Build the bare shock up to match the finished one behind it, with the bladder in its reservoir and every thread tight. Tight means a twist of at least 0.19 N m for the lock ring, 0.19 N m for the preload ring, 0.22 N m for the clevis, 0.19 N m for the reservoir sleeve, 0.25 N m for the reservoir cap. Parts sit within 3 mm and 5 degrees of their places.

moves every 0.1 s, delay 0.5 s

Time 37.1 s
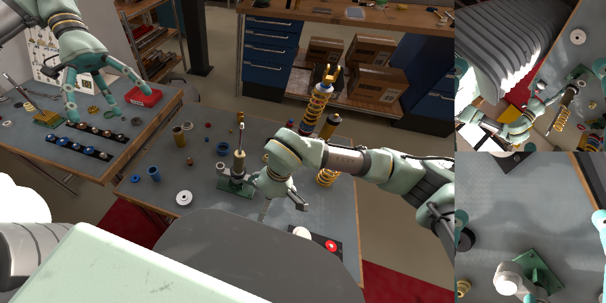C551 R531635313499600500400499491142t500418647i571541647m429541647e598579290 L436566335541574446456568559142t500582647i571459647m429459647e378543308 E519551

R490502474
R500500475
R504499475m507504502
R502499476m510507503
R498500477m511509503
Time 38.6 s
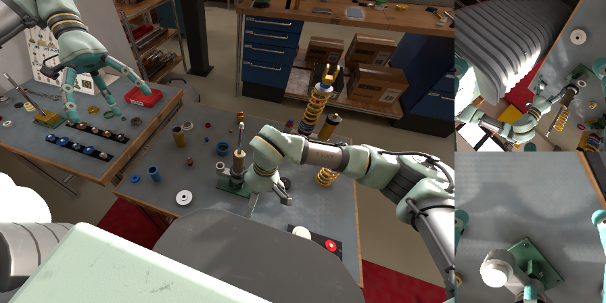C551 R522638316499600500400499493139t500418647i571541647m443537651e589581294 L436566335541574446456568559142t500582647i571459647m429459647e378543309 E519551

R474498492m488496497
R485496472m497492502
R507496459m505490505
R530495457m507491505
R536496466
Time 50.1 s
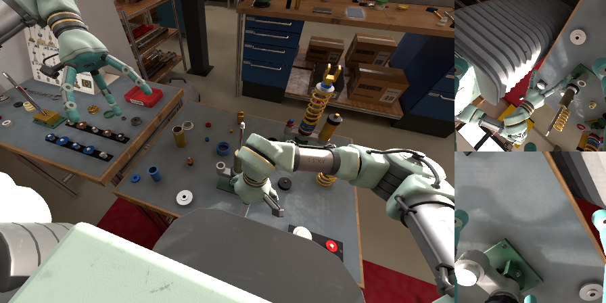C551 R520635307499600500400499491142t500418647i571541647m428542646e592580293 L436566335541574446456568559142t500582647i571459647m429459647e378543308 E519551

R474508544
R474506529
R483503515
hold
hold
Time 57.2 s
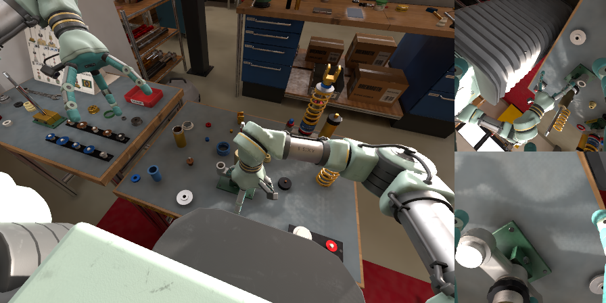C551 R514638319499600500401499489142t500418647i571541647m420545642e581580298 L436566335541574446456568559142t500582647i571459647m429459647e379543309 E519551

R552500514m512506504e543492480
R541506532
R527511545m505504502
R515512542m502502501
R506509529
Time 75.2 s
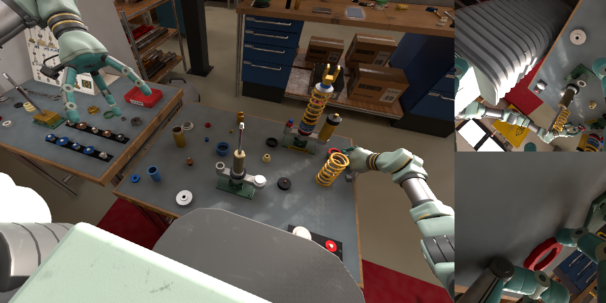C551 R616660368477573564475432569059t500528603i535521647m463521645e610604263 L436566335541574446456568559142t500582647i571459647m429459647e378543308 E519551

Rm506495500
Rm505494498
Rm502494498
Ri499500499m499494497
Rm498494497
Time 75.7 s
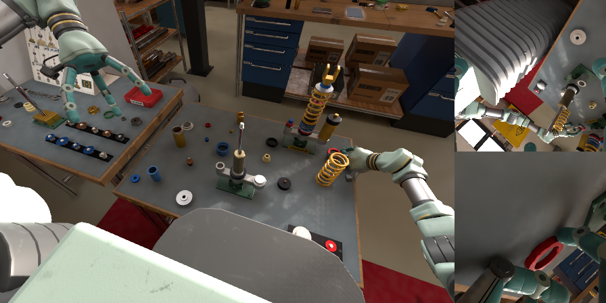C551 R617660368477573564475432569058t500529603i537521646m466521648e611604263 L436566335541574446456568559142t500582647i571459647m429459647e378543308 E519551

R500501498m498494497
R501495499
R501486499500499500500m501495500
R501471499500496500500m503498502
R499455499500492500500m503503503
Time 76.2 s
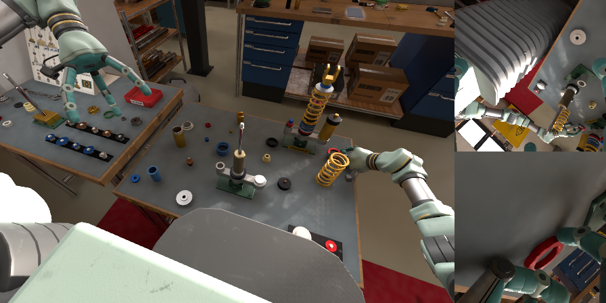C551 R616660368477573564475432569058t500529603i537521645m465520646e610604263 L436566335541574446456568559142t500582647i571459647m429459647e378543308 E519551

R499442495500489500500m501504502
R496435491501487501500m500503500
R491434483501487501500
R483436476501486501500
R473441471500486501500m500501500
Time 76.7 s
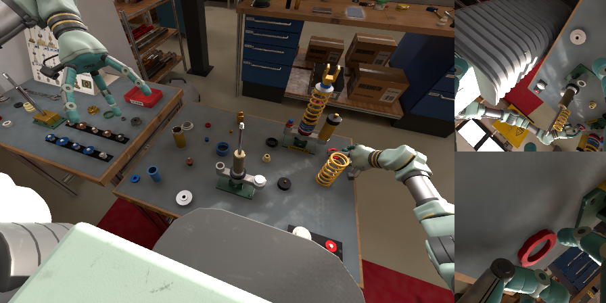C551 R616653368476573563472432568057t500528603i536521645m466516646e613601262 L436566335541574446456568559142t500582647i571459647m429459647e378543308 E519551

R464445468500486501500
R457450469500486501500
R452454471500486501500
R447457474500486501500
R443460476500487501500
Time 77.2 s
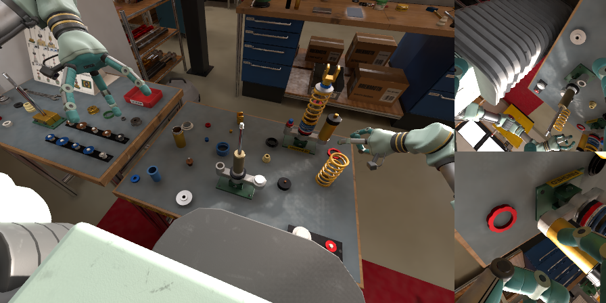C551 R612628362465573559462431562057t500528603i536521645m466519647e623591257 L436566335541574446456568559142t500582647i571459647m429459647e377543308 E519551

R442462478500487501500
R442464479500487501500
R440465480500487501500
R438466481501487501500
R436466483501488501500
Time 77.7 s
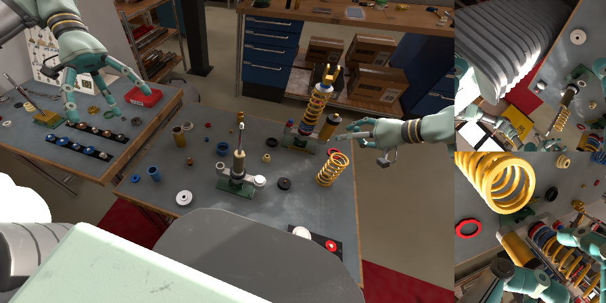C551 R593610352454572552452431554058t500529603i536521645m466520647e628585253 L436566335541574446456568559142t500582647i571459647m429459647e378543308 E519551

R436465485501488501500
R436464487500488500500
R436464487500488500500
R435466488500488500500
R434469488500488501500
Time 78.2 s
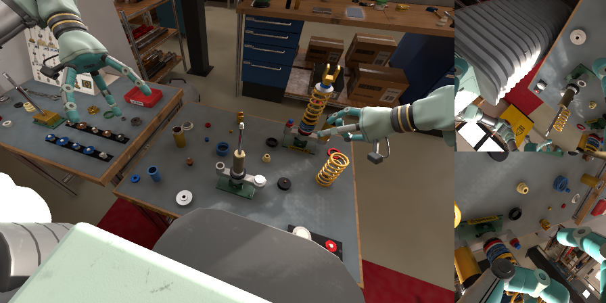C551 R572597345447572545445430546057t500528603i536521645m466520647e627582257 L436566335541574446456568559142t500582647i571459647m429459647e378543308 E519551

R433472488500489501500
R432474488500489501500
R437479489500490501500
R443485490501491501500
R454495493501493501500
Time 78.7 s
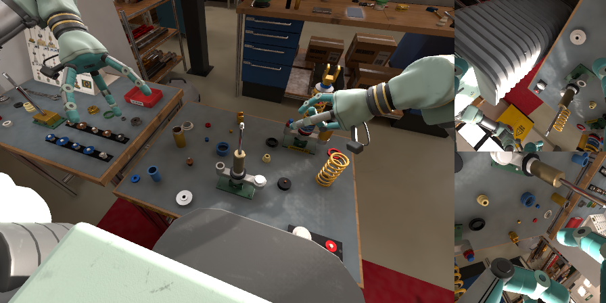C551 R547584340440572536438430536057t500528603i536521645m466520647e621577269 L436566335541574446456568559142t500582647i571459647m429459647e378543308 E519551

R464503495500494501500
R477512497500496500500
R487519498500497500500
R494525497
R498530497
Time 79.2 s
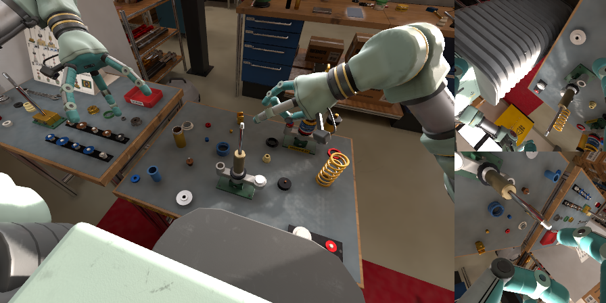C551 R520575336435571527434430527058t500529603i536521645m466520647e607571286 L436566335541574446456568559142t500582647i571459647m429459647e378543308 E519551

R500539497
R500548498
R498557498
R497561497
R497555498
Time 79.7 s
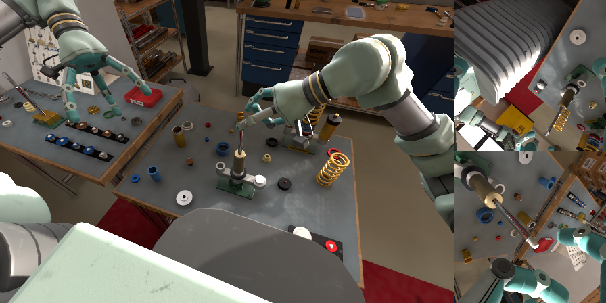C551 R514580335434571524433430524058t500528603i536521645m466520647e603574288 L436566335541574446456568559142t500582647i571459647m429459647e378543308 E519551

R499544498
R500527499
hold
hold
hold
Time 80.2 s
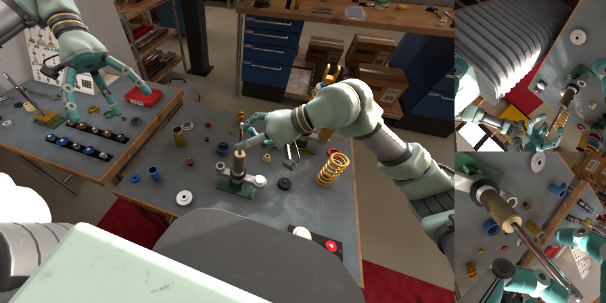C551 R513599335434571524433430524057t500528603i536521645m466520647e603586283 L436566335541574446456568559142t500582647i571459647m429459647e378543308 E519551

hold
R509499496
R519496493
R535493488
R547490484
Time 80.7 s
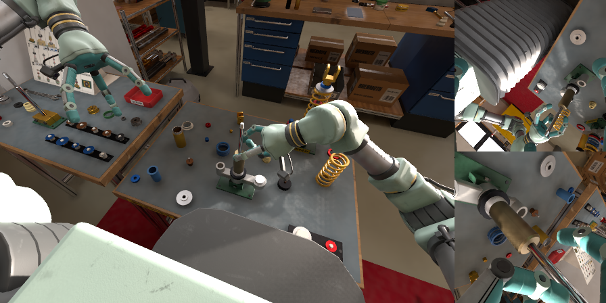C551 R513608335434571524433430524058t500528603i536521645m466520647e602593280 L436566335541574446456568559142t500582647i571459647m429459647e378543308 E519551

R553491485500503500500
R553493491500506500500
R555497503500510500500
R558501515500513500500
R563506523500515499500
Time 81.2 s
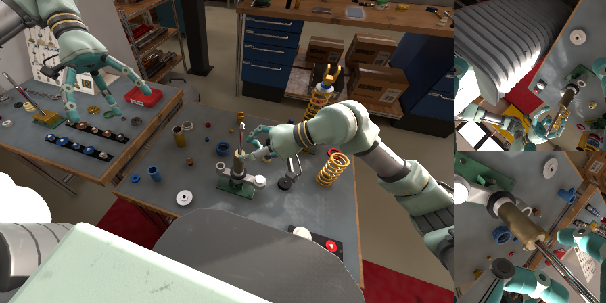C551 R519607333434571525433430524058t500529603i536521645m466520647e606593277 L436566335541574446456568559142t500582647i571459647m429459647e378543308 E519551

R566510526500516499500
R568511526500517499500
R568510526499517499500
R567512525500517499500
R565515525500517499500
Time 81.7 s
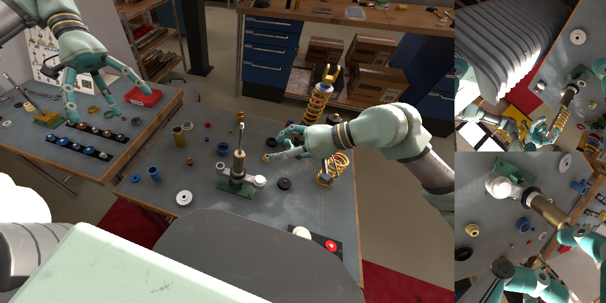C551 R542605335438571533437430532058t500528603i536521645m466520647e620590264 L436566335541574446456568559142t500582647i571459647m429459647e378543308 E519551

R563520524500517499500
R562522523500517499500
R562525522500517500500
R562527520500517500500
R563530517500517499500
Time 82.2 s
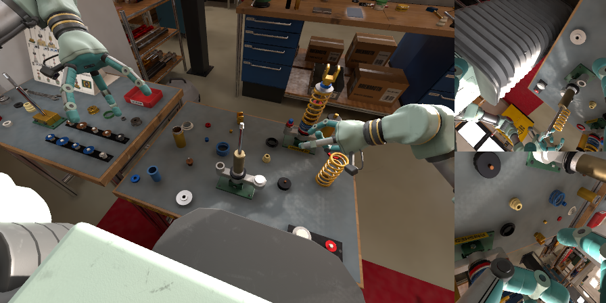C551 R568609345447572545445431546057t500528603i536521645m466520647e625589257 L436566335541574446456568559142t500582647i571459647m429459647e378543308 E519551

R562533514499517499500
R560537511499517499500
R558540508499517499500
R552545505500516499500
R544549501500515499500
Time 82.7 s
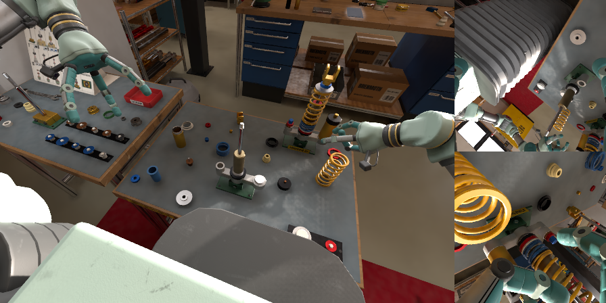C551 R590617354457572554455431556058t500529603i536521645m466520647e626590254 L436566335541574446456568559142t500582647i571459647m429459647e378543308 E519551

R531545499500512499500
R519538499500510499500
R509524499
R504513499
hold
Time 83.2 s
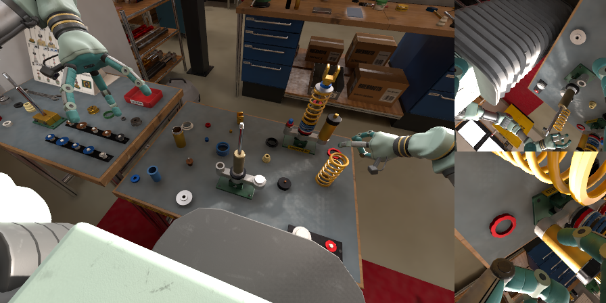C551 R613632358470573561468432566058t500528603i536521645m466520647e625593252 L436566335541574446456568559142t500582647i571459647m429459647e378543308 E519551

hold
hold
hold
Ri507504502m490506500
hold
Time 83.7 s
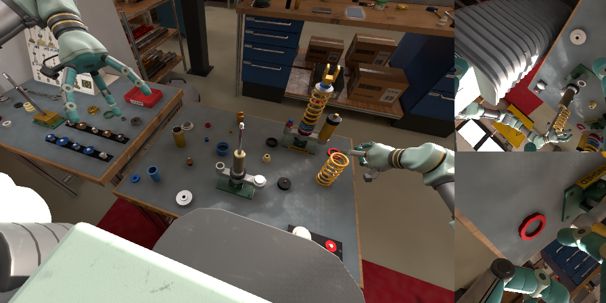C551 R619644358477574564474432569057t500528603i536521645m466520647e622599251 L436566335541574446456568559142t500582647i571459647m429459647e378543308 E519551

hold
hold
hold
hold
hold
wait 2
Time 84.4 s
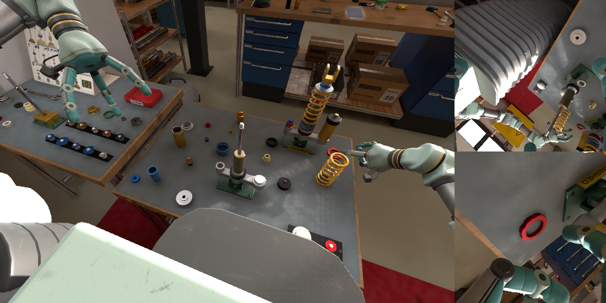C551 R619644358477574564474432569070t500528603i543525647m457525647e622599251 L436566335541574446456568559142t500582647i571459647m429459647e378543308 E519551

hold
R498504504
R496510509
R492521517500500501500
R489531521
R489536521
R491535516
R495529509
R498522504
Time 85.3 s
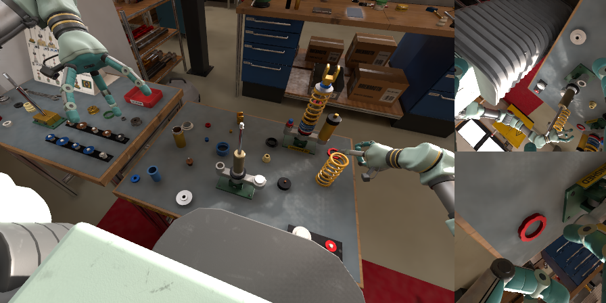C551 R618646361477574564474432569070t500529603i543525647m456525647e620600254 L436566335541574446456568559142t500582647i571459647m429459647e378543308 E519551

R500514500
hold
hold
R500501499
hold
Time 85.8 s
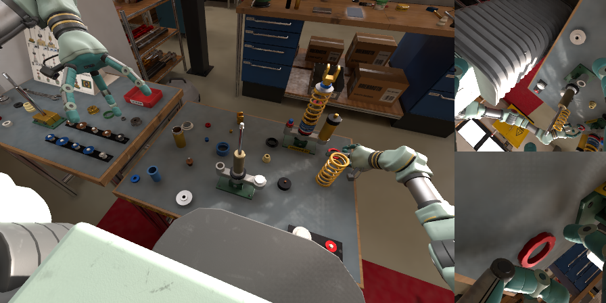C551 R615658367477574564475432569070t500528603i543525647m456525647e612603262 L436566335541574446456568559142t500582647i571459647m429459647e378543308 E519551

hold
Ri491495500m509494500
Ri490494500m511493500
Ri491495500
Ri494497500m507496500
Ri493496500m509495499
Ri491495499m512493498
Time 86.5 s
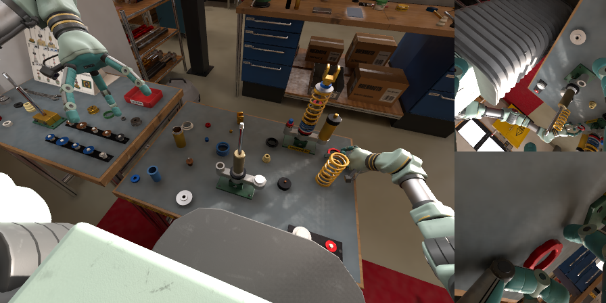C551 R615660367477574564475432569068t500528603i542524647m458525647e611604262 L436566335541574446456568559142t500582647i571459647m429459647e378543308 E519551

Ri489493498m513493497
Ri487493497m514493497
Ri486494497
Ri485495497m514495497
Ri485497497m514496497
Ri484498497m515498497
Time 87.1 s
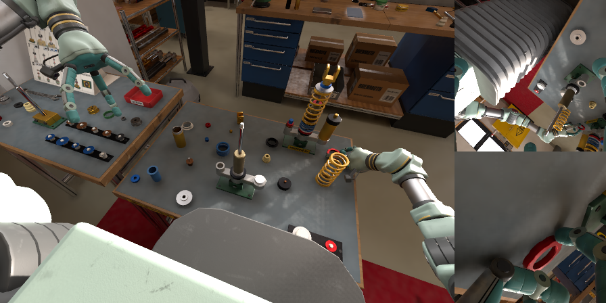C551 R615659367477573564475432569056t500528603i535519647m466519647e611604262 L436566335541574446456568559142t500582647i571459647m429459647e378543308 E519551

Ri484499496m515499496
Ri483500496
R500501498
R501494499500499500500
R501484499500498500500
R501467499501494500500
R499451496501490500500
R495439491501486500500
R490433485501484501500
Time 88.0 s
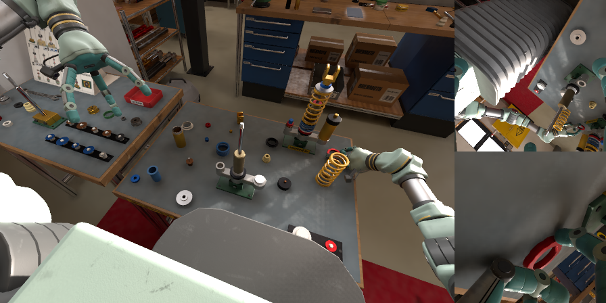C551 R615659367477573564475432569056t500528603i534520647m466520647e611604262 L436566335541574446456568559142t500582647i571459647m429459647e378543308 E519551

R481433478500483501500
R473436473501483501500
R463442468500483501500
R456446465501483501500
R451451465500484501500
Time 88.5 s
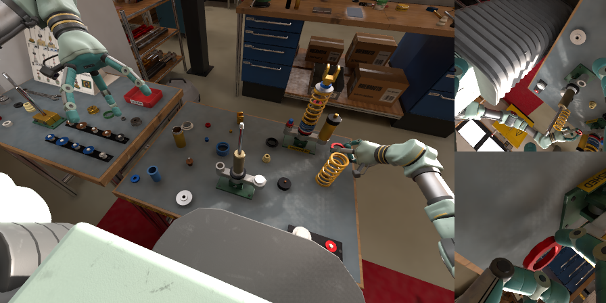C551 R615647366472573562469432566056t500528603i534520647m466520647e616599261 L436566335541574446456568559142t500582647i571459647m429459647e378543308 E519551

R448454467500484501500
R446456471500485501500
R445458473500485501500
R442459475501486501500
R440460477501486501500
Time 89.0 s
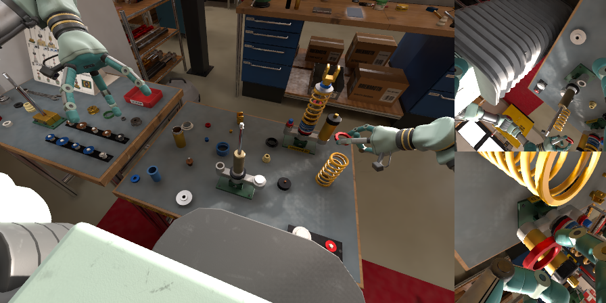C551 R602621356457572554455431556056t500529603i534520647m466520647e627588253 L436566335541574446456568559142t500582647i571459647m429459647e377543308 E519551

R438461480501487501500
R436462483500487501500
R434463485500488501500
R432465487500488501500
R432466488500489501500
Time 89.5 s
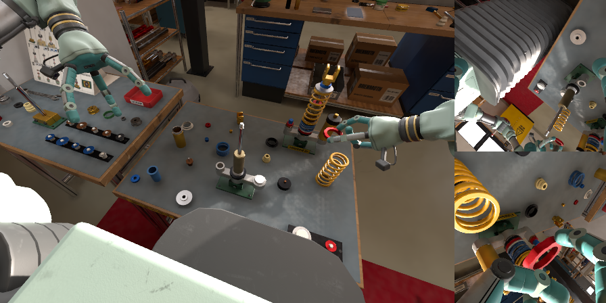C551 R581604345447572546445430546056t500528603i534520647m466520647e629583253 L436566335541574446456568559142t500582647i571459647m429459647e378543308 E519551

R432467488500489501500
R432469490500490501500
R431473491500490501500
R433476494500491501500
R436480496500492501500
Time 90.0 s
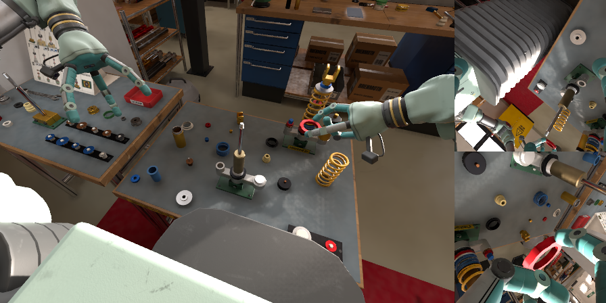C551 R556589339440571537439430536056t500528603i534520647m466520647e624579265 L436566335541574446456568559142t500582647i571459647m429459647e378543308 E519551

R446486498501494501500
R456495499501495501500
R470506499
R482516499500497501500
R492524498
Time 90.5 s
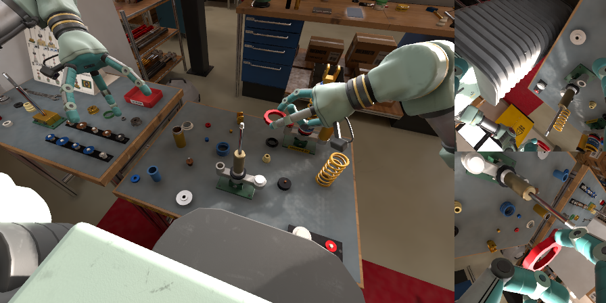C551 R529578336435571528435429528056t500529603i534520647m466520647e611573282 L436566335541574446456568559142t500582647i571459647m429459647e378543308 E519551

R498529498
R499537498
R500546499
R499558498
R500565497
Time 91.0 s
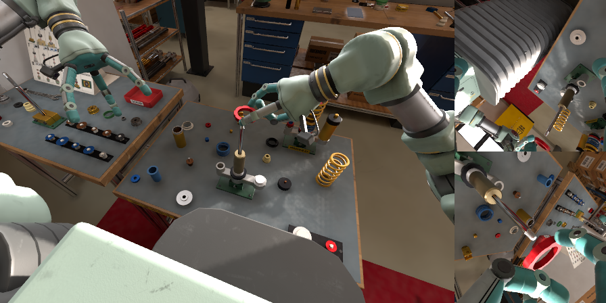C551 R515577336433570525434429524056t500529603i534520647m466520647e604573288 L436566335541574446456568559142t500582647i571459647m429459647e378543308 E519551

R501560496
R501549495
R501530496
R500516497
hold
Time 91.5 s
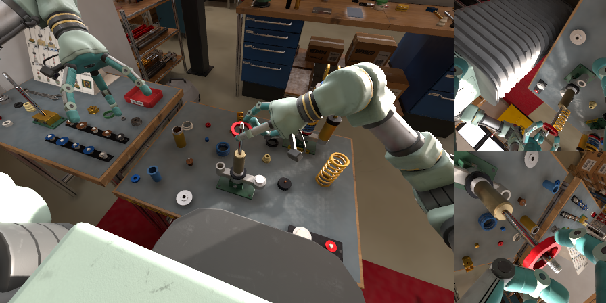C551 R514594336433570524434429524056t500528603i534520647m466520647e603586283 L436566335541574446456568559142t500582647i571459647m429459647e378543308 E519551

hold
hold
hold
R501501499501500499500
R501502499501500497500
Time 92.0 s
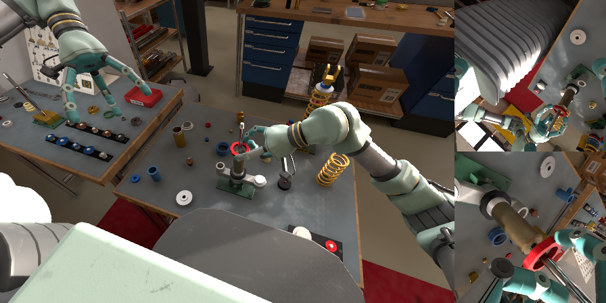C551 R514609335433570524434428524056t500528603i534520647m466520647e603594279 L436566335541574446456568559142t500582647i571459647m429459647e378543308 E519551

R501503500501500496500
R501504500
R501506500
R501507499500500499500
R500507499
R500506499
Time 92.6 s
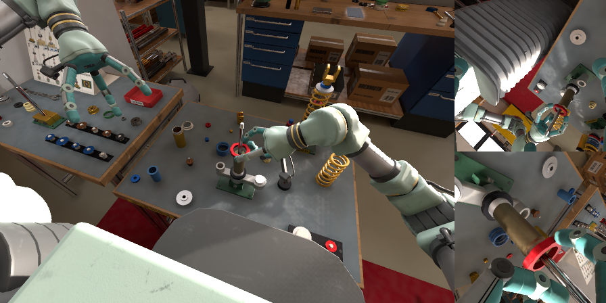C551 R514610335434571525433430523056t500528603i534520647m466520647e603594279 L436566335541574446456568559142t500582647i571459647m429459647e378543308 E519551

R500505499
R500505498
R500505498
hold
hold
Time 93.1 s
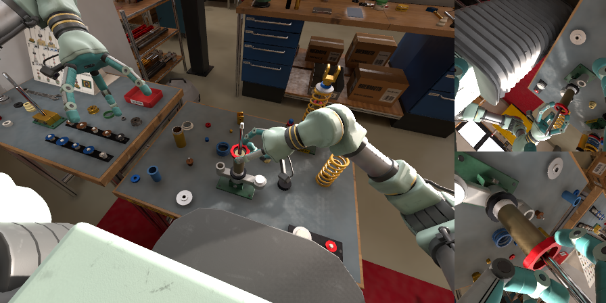C551 R514612336436572525431431523056t500529603i533520647m466520647e603594279 L436566335541574446456568559142t500582647i571459647m429459647e378543308 E519551

hold
hold
R501507498
R502515498
R502526498
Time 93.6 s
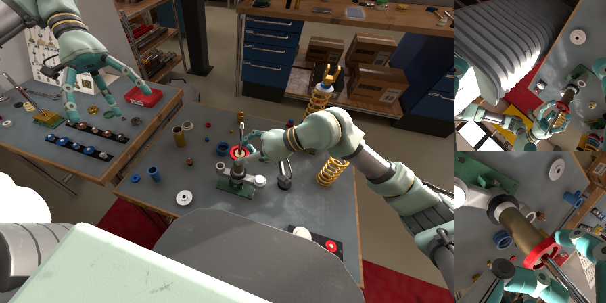C551 R514613335436573525431431523056t500529603i533520647m466520647e603595279 L436566335541574446456568559142t500582647i571459647m429459647e378543308 E519551

R501533499
R501538500
R501539501
R501535499
R501530498
R501522498501501500500
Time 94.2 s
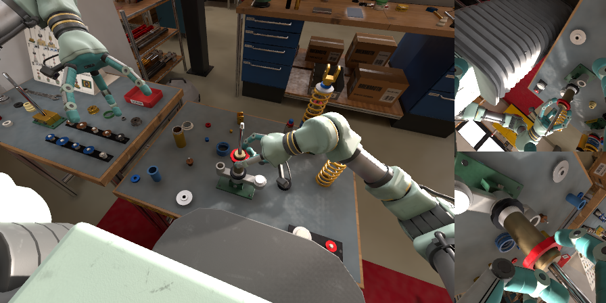C551 R514619335436573524431431523056t500528603i533520647m466520647e602598276 L436566335541574446456568559142t500582647i571459647m429459647e378543308 E519551

R501517499
R501513499
R501512499
hold
hold
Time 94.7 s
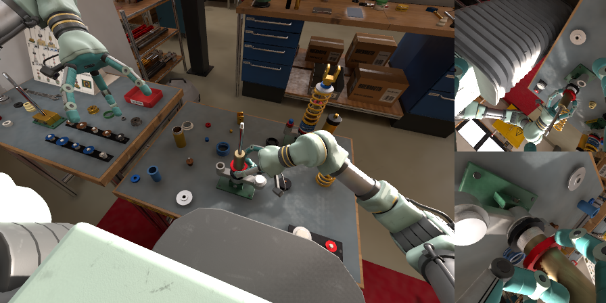C551 R514632335436572525431431523056t500528603i533520647m466520647e601605272 L436566335541574446456568559142t500582647i571459647m429459647e378543308 E519551

hold
hold
hold
Ri509505500m491505500
Ri512507500m488507500
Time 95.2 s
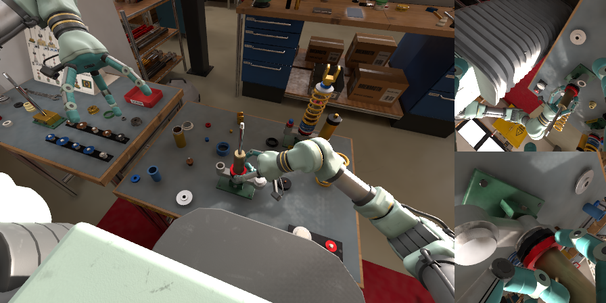C551 R514636336436572525431431523055t500529603i534521647m468520646e600607271 L436566335541574446456568559142t500582647i571459647m429459647e378543308 E519551

Ri514508501m486508501
Ri509505500m489505500
Ri501500500m497500500
Ri497497499m501498500
Rm503498500
R500501499m502498500
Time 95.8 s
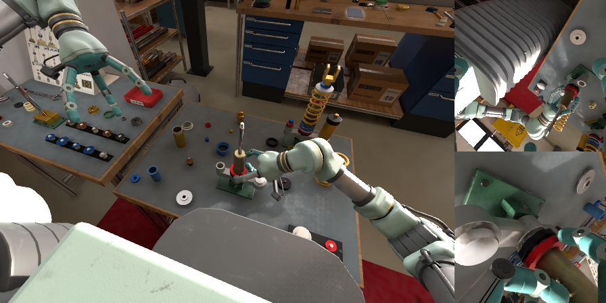C551 R515636336436572526431431523064t500528603i539524647m462524646e600607271 L436566335541574446456568559142t500582647i571459647m429459647e378543308 E519551

hold
hold
R507499496
R515496493
R528493489
R538491486500499499500
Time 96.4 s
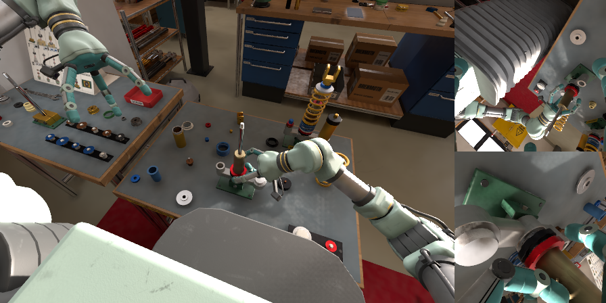C551 R514636336436572525431431523072t500528603i544526647m456526647e600607271 L436566335541574446456568559142t500582647i571459647m429459647e378543308 E519551

R541488483499497497500
R538485481498494493500
R527482478496491489500
R515480475495488485500
R504481473494486481500
R497482472495485480500
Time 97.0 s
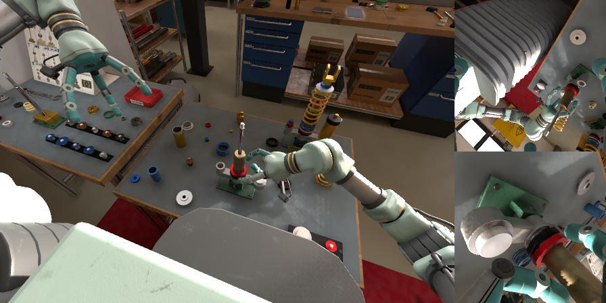C551 R522634333436573525431431523071t500528603i544526647m456525647e608605266 L436566335541574446456568559142t500582647i571459647m429459647e378543308 E519551

R492485473496485479500
R490489474497485479500
R488493475497485479500
R488498477498485479500
R487502479499485479500
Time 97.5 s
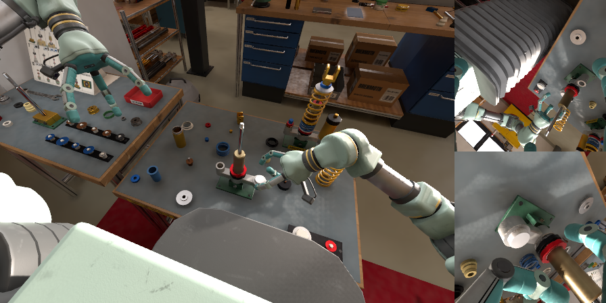C551 R531628325445582515420443518071t500529603i544526647m456525647e613595269 L436566335541574446456568559142t500582647i571459647m429459647e378543308 E519551

R486506481500485479500
R487510483501486480500
R489512486502486481500
R492512491502489484500
R495510495502491488500
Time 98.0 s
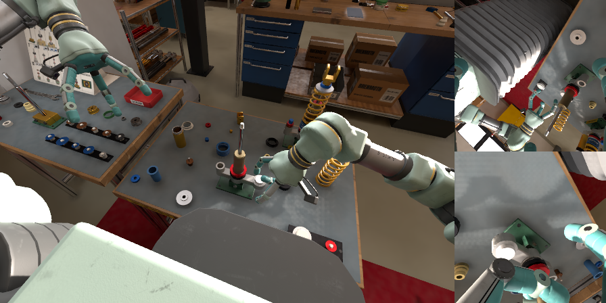C551 R527624314470595501405470500071t500529603i544526647m456525647e606578285 L436566335541574446456568559142t500582647i571459647m429459647e378543308 E519551

hold
hold
hold
hold
hold
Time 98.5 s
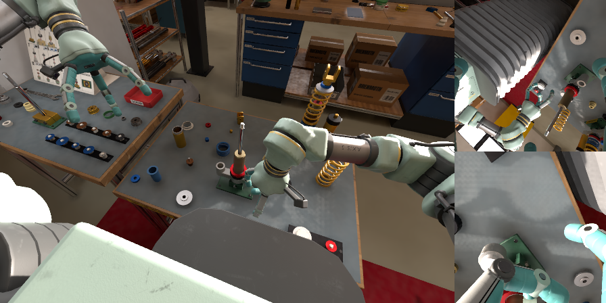C551 R523628309495600500402495482071t500528603i544526647m456525647e594570295 L436566335541574446456568559142t500582647i571459647m429459647e378543308 E519551

hold
Rt500489516i485491500m515492500
Rt500457538i492495500m508496500
Rt500431540i502501500m498501500
Rt500431526i515509500m485509500
